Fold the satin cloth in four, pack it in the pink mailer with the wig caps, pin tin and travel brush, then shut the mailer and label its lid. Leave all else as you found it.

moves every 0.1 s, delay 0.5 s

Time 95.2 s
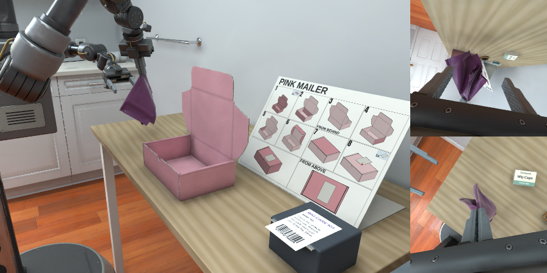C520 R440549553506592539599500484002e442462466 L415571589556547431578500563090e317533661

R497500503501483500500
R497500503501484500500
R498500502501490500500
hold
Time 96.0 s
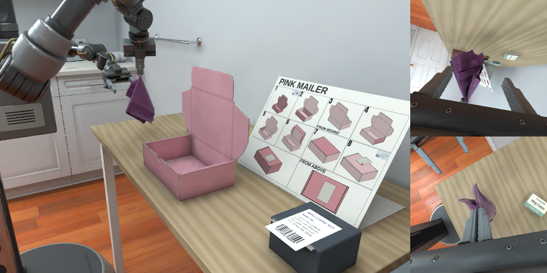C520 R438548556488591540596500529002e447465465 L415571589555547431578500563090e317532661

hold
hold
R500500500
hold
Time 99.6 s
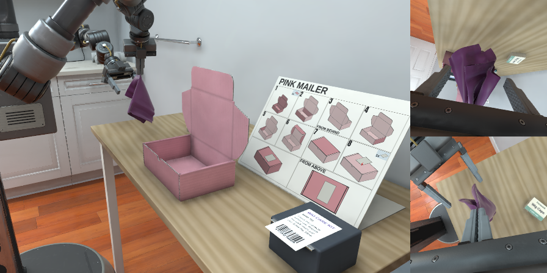C520 R437548556487591540595500532002e447466465 L426568565556561445570500572091e352519654

hold
hold
L500500500
hold
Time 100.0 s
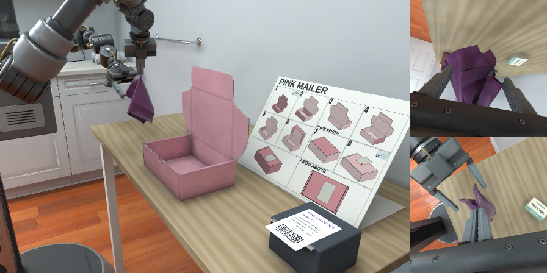C520 R437548556487591540595500532002e447466465 L429571564556561445570500572091e355521653

hold
hold
L500500500500500500492
hold
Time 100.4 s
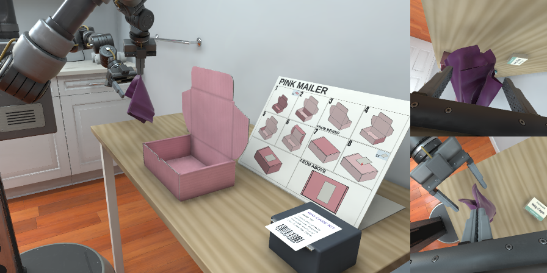C520 R437548556487591540595500532002e447466465 L429570564557561445570500572091e355521653

hold
L500500499
L500500499500500500490
hold
L501500500500500500491
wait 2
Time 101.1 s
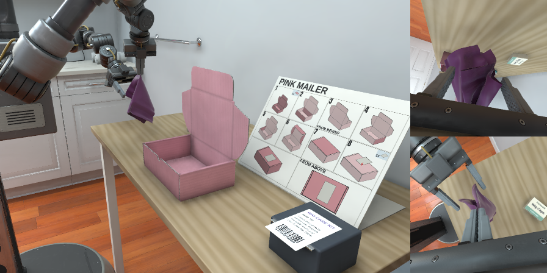C520 R437548556487591540595500532002e447466465 L429570564557561445570500572083e355521653

L500500499500500500490
hold
hold
L500499500
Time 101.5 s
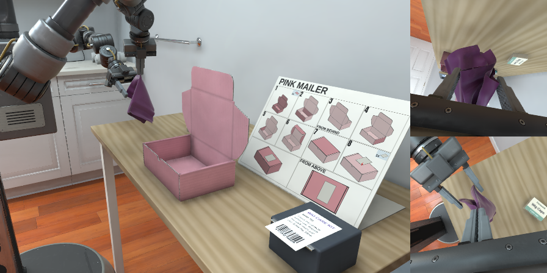C520 R437548556487591540595500532002e447466465 L429571564557561445570500572064e355521653

L500499500500500500491
hold
L501500500
hold
hold
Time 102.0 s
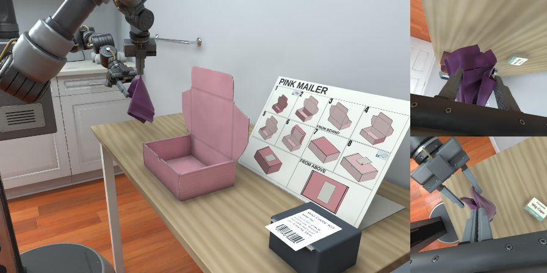C520 R437548556487591540595500532002e447466465 L429571563557561445570500572054e355521653

L500500500500500500490
hold
hold
L500500499
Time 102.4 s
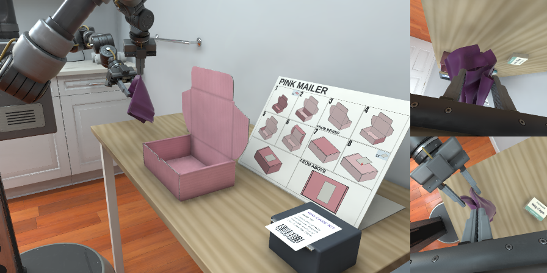C520 R437548556487591540595500532002e447466465 L430570563557561445570500572045e355521653

L500500499500500500491
hold
L500499500
hold
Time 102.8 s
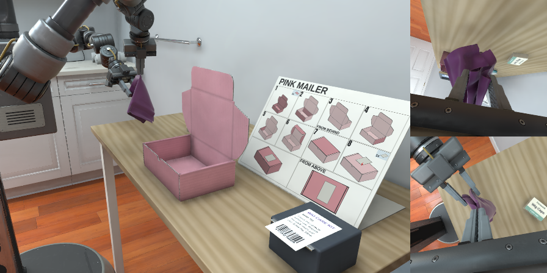C520 R437548556487591540595500532002e447466465 L430570564556561445570500572035e355521653

hold
hold
hold
L500500500500500500494
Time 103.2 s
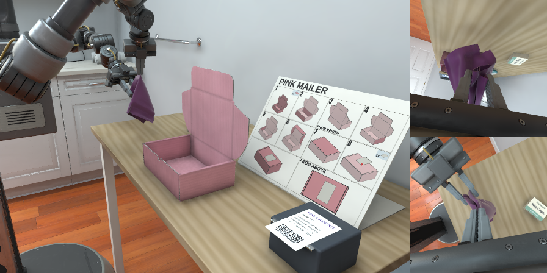C520 R437548556487591540595500532002e447466465 L430570563556561445570500572026e356521653

hold
hold
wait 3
L499500500500500500495
hold
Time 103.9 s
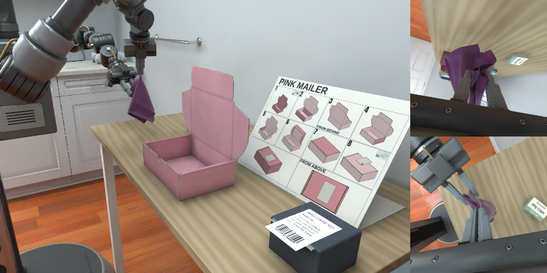C520 R437548556487591540595500532002e447466465 L430570563556561445570500572020e356521653

hold
L500499500
L500499500500500500495
hold
hold
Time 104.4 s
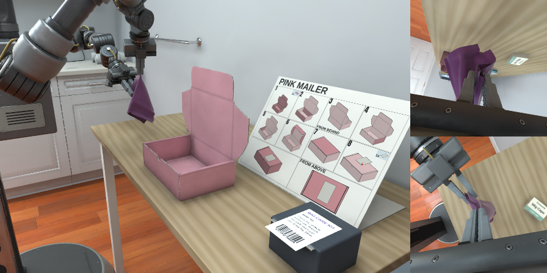C520 R437548556487591540595500532002e447466465 L430570563556561445570500572015e355521653

hold
L499500500500500500497
hold
hold
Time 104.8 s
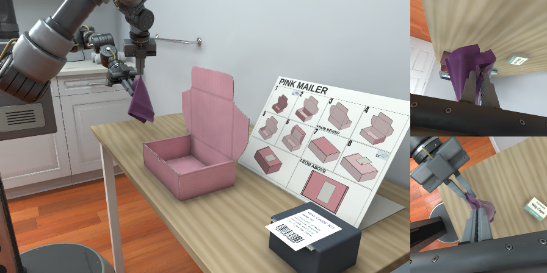C520 R437548556487591540595500532002e447466465 L430570563556561445570500572010e355521653

L500499500
L500499500500500500495
hold
L499499500
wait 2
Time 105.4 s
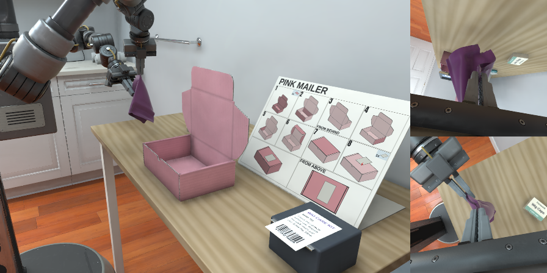C520 R437548556487591540595500532002e447466465 L429570563556561445570500572004e355521653

L500500500
hold
hold
R500501500502499501500 L500500502502501502500
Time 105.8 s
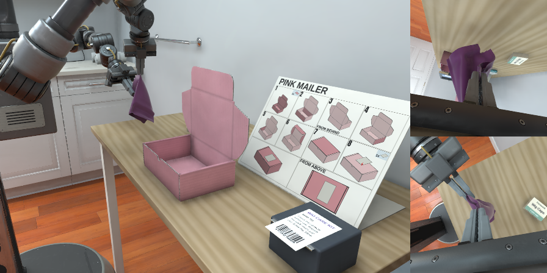C520 R437548556487591540595500532002e447466465 L429570564556561445570500572003e355520653

R501502501505498502500 L500500505505502505500
R502504502507497503500 L499500507508503507500
R503505502508497503500 L498499509509504508500
R503505502509497503500 L498498510509504508500
R502504503509497503500 L497497511510504509500
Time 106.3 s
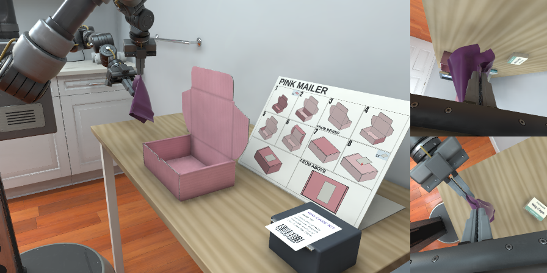C520 R437549556486590541595500532002e448466465 L429570564556562445570500571003e355520653

R502504503509497504500 L498497511511505509500
R503505503510497504500 L499496512511505509500e510473485
R503505503510496504500 L500496512511504509500
R502505503510496504500 L500496512511504509500
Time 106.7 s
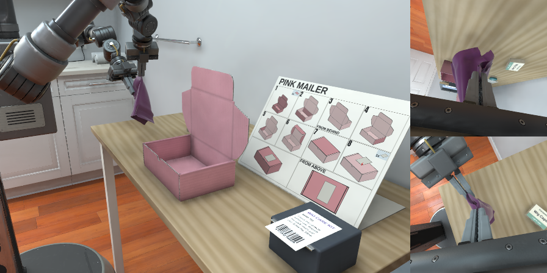C520 R438550557481585548593500536002e452470462 L429570567547572449573500568003e357514651

R501505503510496505500e514520490 L500495511512505509500
R502505503510497505500 L500494511512505509500
R503505503509497505500 L501494510512504508500
R502505503509497505500 L502494510511504508500
